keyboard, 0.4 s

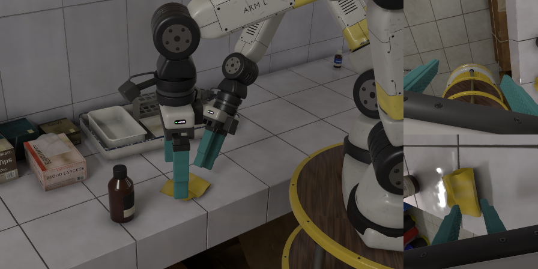R 19 782 1276, -35 83 -43, 53 55 64, 36. L -36 549 863, 0 100 0, -18 0 98, 110. Camera 841, 1 48 88, 100 -2 0

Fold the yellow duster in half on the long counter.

R> a18 r19 s4 i10 l8 z7
